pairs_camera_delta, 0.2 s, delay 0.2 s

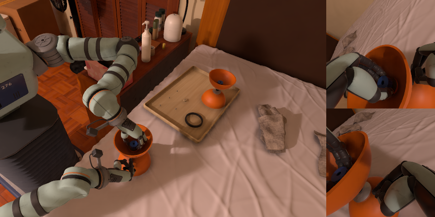R -116 187 676, 17 -32 93, 83 55 4, 0, tips 18 37 67, 15 38 103, 5 37 62. L -101 123 653, -9 67 74, -98 -20 7, 21, tips 13 -22 104, 18 -56 105, 3 -56 105. Base. Camera 687, 9 -67 -74

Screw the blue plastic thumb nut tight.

R: position x=+0 y=+3 z=+5 rotation rx=-0.2 ry=-0.3 rz=+0.3 thumb thumb_x=+0 thumb_y=+0 thumb_z=+1 index index_x=-3 index_y=+15 index_z=+4 middle middle_x=+0 middle_y=+0 middle_z=+0 | L: position x=+2 y=+0 z=+1 rotation rx=-0.2 ry=+1.8 rz=+2.0 grip=-15 thumb thumb_x=+1 thumb_y=-10 thumb_z=-2 index index_x=+0 index_y=+5 index_z=-1 middle middle_x=+0 middle_y=+3 middle_z=-1 | base forward=+0 left=+0 turn_left=+0.0
